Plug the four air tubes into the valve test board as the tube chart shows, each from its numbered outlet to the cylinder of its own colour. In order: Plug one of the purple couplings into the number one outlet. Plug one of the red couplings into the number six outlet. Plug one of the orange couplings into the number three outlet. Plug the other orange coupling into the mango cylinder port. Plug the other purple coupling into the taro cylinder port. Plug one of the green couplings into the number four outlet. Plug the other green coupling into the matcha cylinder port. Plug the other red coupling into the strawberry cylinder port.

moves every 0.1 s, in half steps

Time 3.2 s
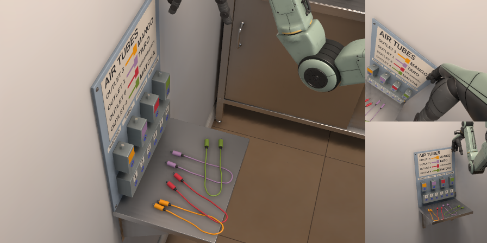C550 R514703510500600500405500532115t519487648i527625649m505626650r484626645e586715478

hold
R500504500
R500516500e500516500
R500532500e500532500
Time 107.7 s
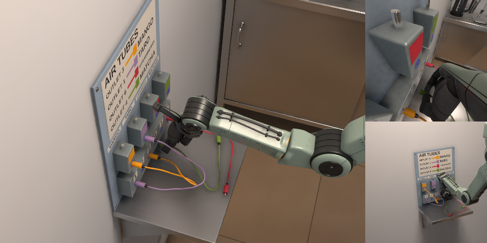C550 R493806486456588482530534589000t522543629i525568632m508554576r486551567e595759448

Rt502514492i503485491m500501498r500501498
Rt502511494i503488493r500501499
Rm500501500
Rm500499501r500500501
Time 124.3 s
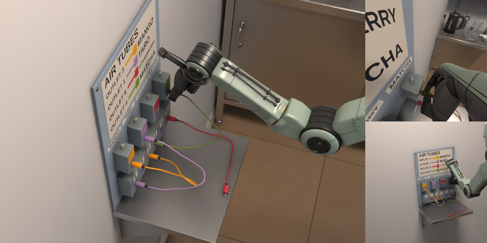C550 R497780513456589490534526590000t519542628i525567631m508554575r486552567e590752459

R481498507
R483498506
R483498506
hold
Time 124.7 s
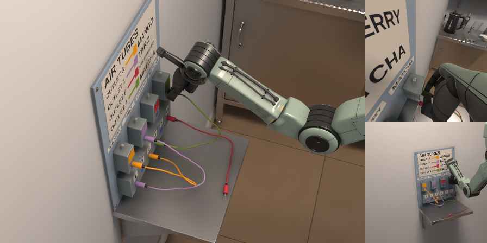C550 R496780514456590491534526590000t518542628i525567631m508554575r486552567e589751460

hold
R488498504
R493498504
R495498503
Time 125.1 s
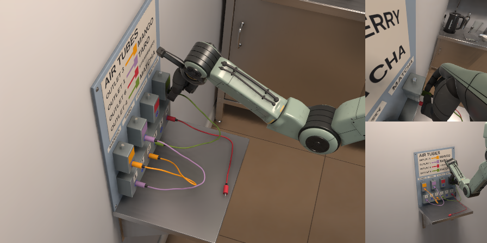C550 R496780514456589491534526590000t519542628i525567631m508554575r486552567e589752460

hold
hold
R495498503t504513494i503487492
R496498502t500501499i500498499
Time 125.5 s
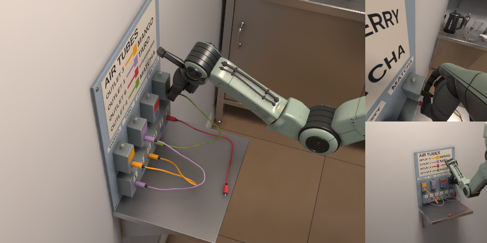C550 R497780514456589491534526590000t519542628i527567632m508554575r486552567e589752460

R496498502t499499500i498500500
Ri496501500
Rt500499500i499501500
R505500497t501499500i500502500
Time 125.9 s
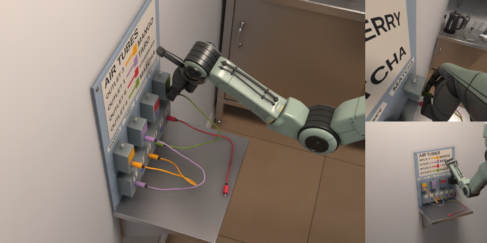C550 R496779514456589491534526590001t518541628i525569632m508554575r486552567e589752460

R519488493t501495500i499505499
R534478488500498500500t502491501i498511498m500499506r500498505
R549480473501488502500t502492501i498510499m500497509r500497508
R563486460502476504500t503496501i499506500m500499510r500498509
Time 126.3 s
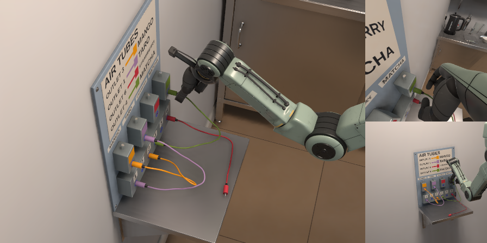C550 R505776510456589488528526593014t520532629i523579630m508552582r486549573e594756458

R569494450504464504500t502500500i500501500m500500507r500499506
R567502447505452506500m500501505r500499504
R561510443506446508500r500499503
R557514443504446509500m500500502
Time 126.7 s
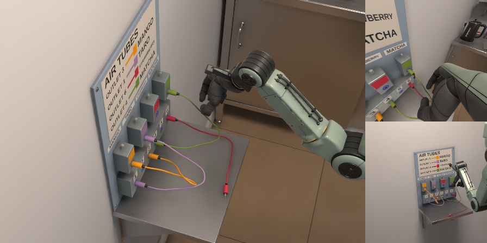C550 R519776497457587477493522597014t522533629i523579630m508552589r486548579e612768452

R552518443504446509500
R545522442506444508500
R540530445506444508500
R535536445504446509500
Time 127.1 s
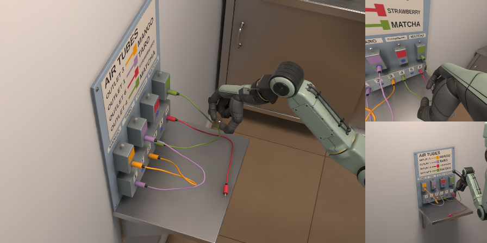C550 R529781485464587465453515587013t522533629i523579630m508552589r486548580e630775446

R530544447504446509500
R525550452504446509500
R520558454504446509500
R514564457504446509500
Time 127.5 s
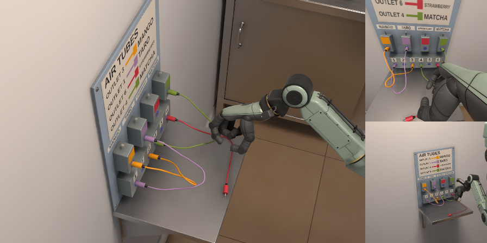C550 R535793473475586456421508561013t522533629i523579630m508552589r486548580e641777441

R510568462504446509500
R508572467506446508500
R505568471505456506500
R503562479503470505500
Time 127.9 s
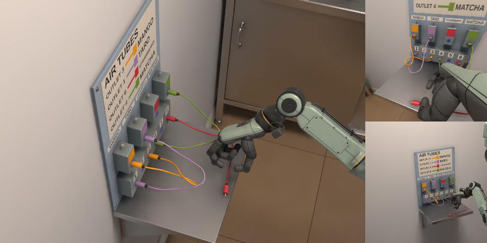C550 R537806467486587453405502531013t522533629i523579630m508552589r486548580e644778441

R501550484500484504500
R500536491
R499522494500500500500
R501512497
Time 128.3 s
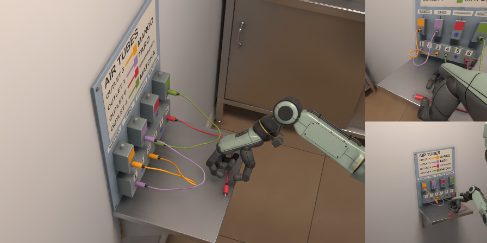C550 R537815464488587452403500524013t522533629i523579630m508552589r486548580e644778440

hold
R500502500
hold
hold
R495510489500498500500
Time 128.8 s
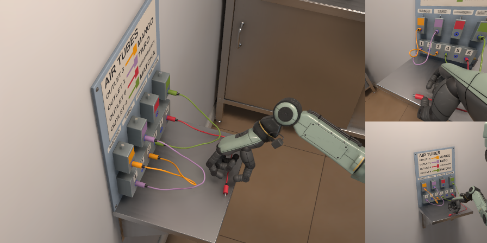C550 R537815464488587453403500525013t522533629i523579630m508552589r486548580e645778440

R488520481502496499500
R488526484
R492528488500498500500
R497524495
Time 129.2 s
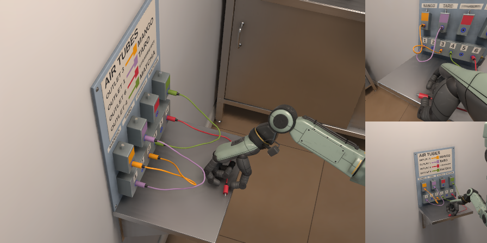C550 R535821461490588453403501522013t522533629i523579630m508552589r486548580e644778440

R499516498
R500510500
hold
hold
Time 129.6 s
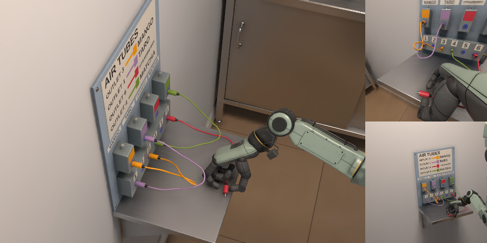C550 R535823461490587453402500522013t522533629i523579630m508552589r486548580e644778440

R500502500t500501500i500498500
Rt500505500i500495500
hold
Ri501495500
Ri501495500
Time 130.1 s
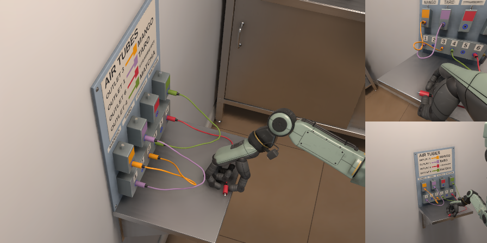C550 R535823461490588453403500522007t523537628i524575630m508552589r486548580e644778440

Ri500495500
Rt499502500i500495500
Rt499503500i500495500
Rt500503500i501495500
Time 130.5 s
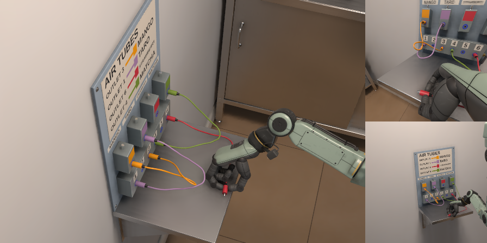C550 R535823461490588453403500522003t523539628i524569631m508552589r486548580e644778440

Rt500501499i501499499
Rt500504498i501496497m500500497r500501497
Rt500507496i501493495m500500496r500500496
Rt500505498i500495497
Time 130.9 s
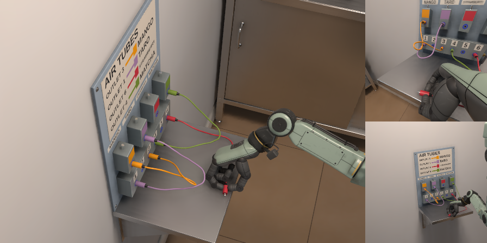C550 R535823461490588453403500522001t523540628i525568630m508552588r486549578e644778440

Rt500502499i500498499m500500496r500500497
Rm500500496r500500497
Rm500500496r500500497
Rt500504499i500496499m500500496r500501497
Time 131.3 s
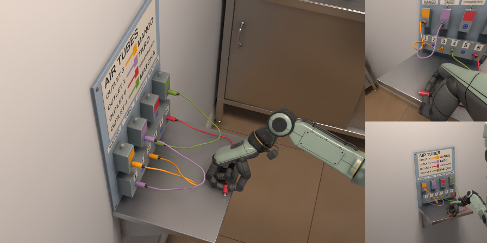C550 R535823461489588453403500522001t523540628i525568630m508552582r486548573e644778440

Rt501505499i501495499m500500496r500501497
R500496500t501508497i501492496m500501497
R501492502t501511496i502490495m500501498r500501498
R501482502500504500500m500501498r500501498
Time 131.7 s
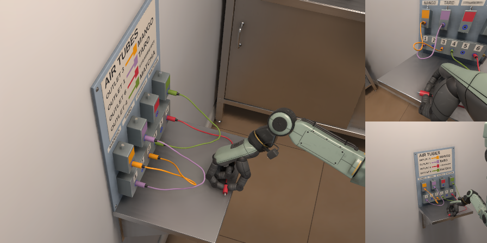C550 R535823461489588453403500522001t523540628i525567630m508553578r486549570e644778440

R502472504500508500500t501512495i502490495r500501498
R503460505499512503500r500501498
R504448507500518504500m500500499r500501499
R504430512498528505500
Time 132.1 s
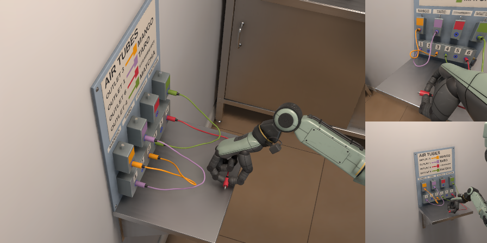C550 R535814462483587454405499532000t522541628i525567630m508554576r486551568e647778438

R500418518496540506500t502512494i502488494
R497422521493548504500t502515493i503486492
R495432521490552498500t502517492i503484491
R492444520488552495500t503519490i504483489
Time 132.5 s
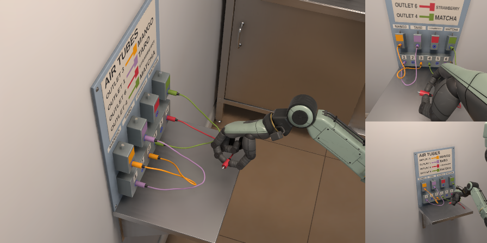C550 R534799466468585458419498558000t523541628i525567631m508554576r486551568e651778435

R488452517489552492500t503521488i504481487
R486458516488552490500t503523486i504479485
R484462517489552487500
R478464520488552486500
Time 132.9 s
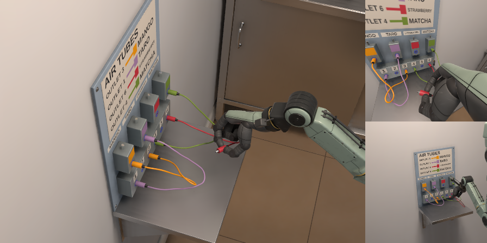C550 R531787471457584467453510587000t523541629i525567631m508554576r486551568e644778437

R472464520488552486500
R463466525490552485500
R452470530491552487500
R435476536492552488500
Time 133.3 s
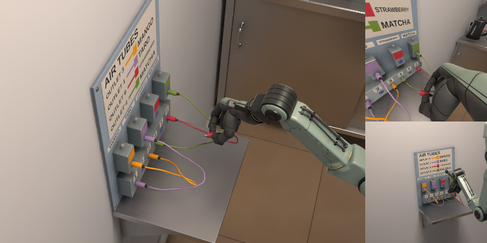C550 R523780477453586478492521597000t523541629i525567631m508554576r486551568e625774441

R423486538493550490500
R418498538496546491500
R419504535496540493500
R430506530497532495500
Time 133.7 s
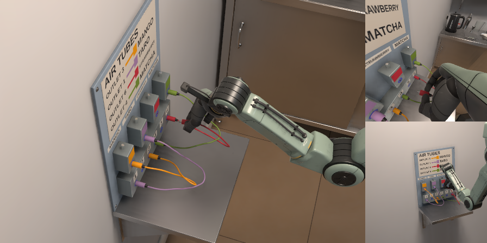C550 R506779486453588490528525593000t523541629i525567631m508554576r486551568e601764445

R441506525498522496500
R455504518499514498500
R470502511500508500500
R483502506500504500500
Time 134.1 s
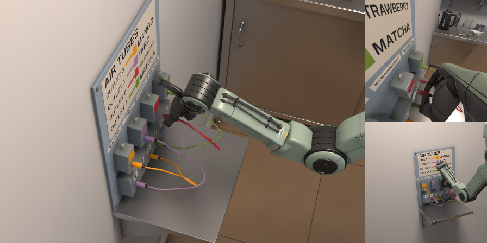C550 R495780490454589495540525588000t523541629i525567631m508554576r486551568e591756447

R492500502t503522487i504480486r500501499
R498498501t502518490i503483489m500501499
R500500500t502514493i502487492m500501498r500501498
Rt502511495i502490495
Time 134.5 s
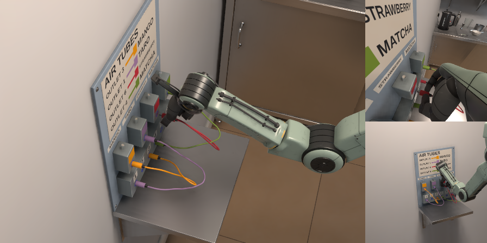C550 R494780491454589495540525588000t523541629i525567631m508555575r486552567e589755447

hold
Rm500500501r500500501
hold
R500500500501500502500
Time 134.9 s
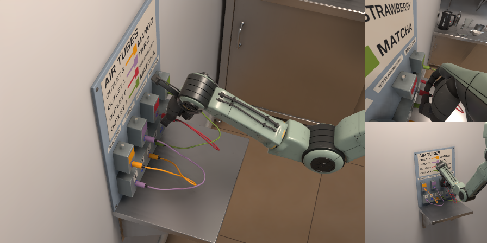C550 R494780491454589495540525588001t523541629i526567631m508555575r486552567e590755447

R501502502502496508500
R502502504504492513500
R502500504503494510500t501512493i501488493
R500500500t501511494i501490494
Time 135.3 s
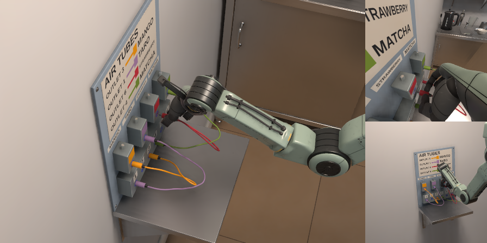C550 R494780491449586495535526590001t523541629i525567631m508555575r486552567e594758447

hold
Rr500499500
hold
hold
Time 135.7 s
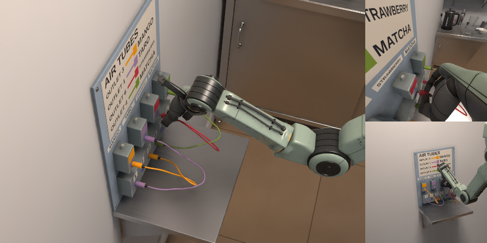C550 R494780491449586495535526590001t523541629i525567631m508555575r486552567e594758447

R499498503500498500500
R495498503
R493498504499498498500
R493500504
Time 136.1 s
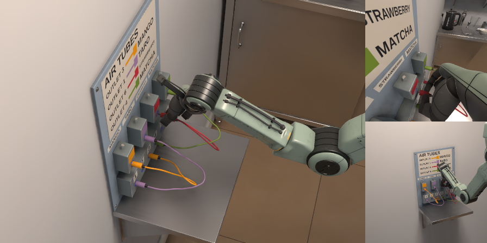C550 R493780491449586494534526590001t523541629i525567631m508555575r486552567e593757448

R495500503
R495500503
R493498504t502512494i502489494
R492498502t502515493i502486492m500499501
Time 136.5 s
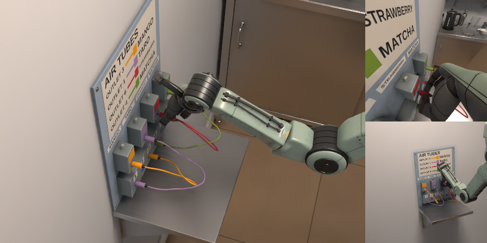C550 R492780492449586494534526590001t523541628i526567631m508555575r486552567e592757448

R490500503t503517491i502484490
R490498503t504519490i502482488
Rt505521488i504480487
Rt505523486i505479485
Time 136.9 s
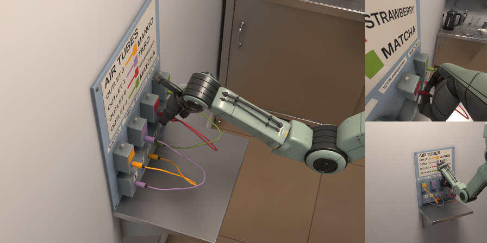C550 R492780492449586494534526590000t522541628i525567631m508554576r486552567e591756448

hold
hold
R491502504t505523487
R488502504
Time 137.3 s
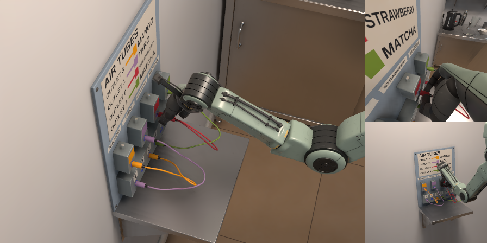C550 R491780492449586494534526590000t522541628i525567631m508554576r486552567e591756448

R487500504
R486500507
R484500508
R481500507
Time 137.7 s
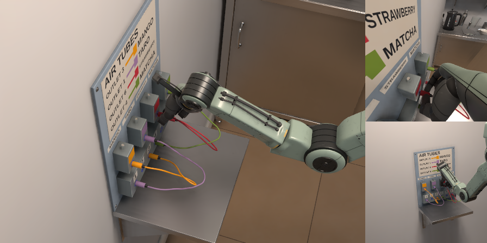C550 R491780492449586494534526590000t521542628i525567631m508554576r486552567e590756448

R479500508
R479502508t504523487i505478485
R484500508
R479500508
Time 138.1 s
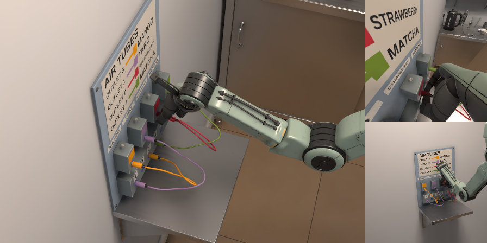C550 R489780492449586494534526590000t520542628i524567631m508554576r486552567e589755449

hold
R484502508
R489502505
R495502503
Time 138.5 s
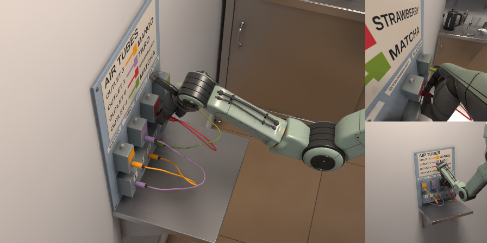C550 R489779493449586494534526590000t519542628i524567631m508554576r486552567e589754449

hold
hold
R496502502t505517491i504483489
R499502503t501506498i501494497
